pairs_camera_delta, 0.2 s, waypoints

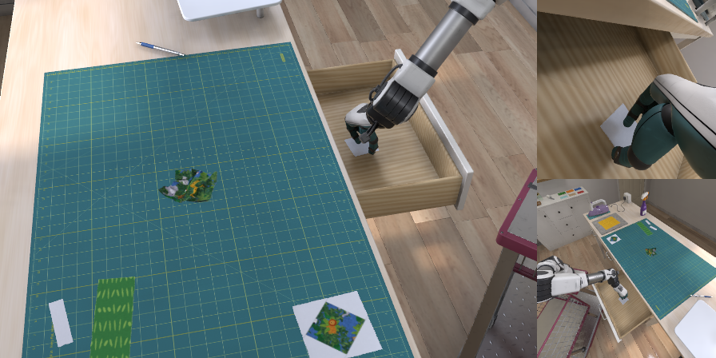R 224 -81 1519, 24 60 76, -58 -54 61, 18, tips 15 24 124, 15 70 125, 6 43 74, -10 40 66. Camera 1832, -2 -70 -71

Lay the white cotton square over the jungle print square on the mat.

position x=+0 y=-13 z=+7 rotation rx=-2.1 ry=+1.3 rz=+11.2 grip=+4 thumb thumb_x=+0 thumb_y=-3 thumb_z=+0 index index_x=+0 index_y=+2 index_z=+0 middle middle_x=+0 middle_y=+0 middle_z=+0 ring ring_x=+0 ring_y=-1 ring_z=+0
